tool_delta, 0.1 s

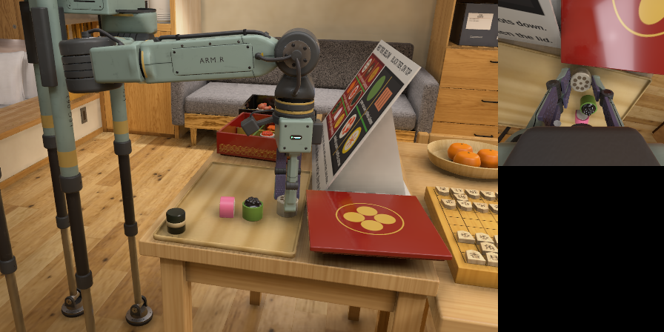R 77 334 709, 0 100 0, 3 0 -100, 35. Base. Camera 1133, 1 37 93, 100 -2 0

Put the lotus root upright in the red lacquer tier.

R500500488500500500498 B500500500
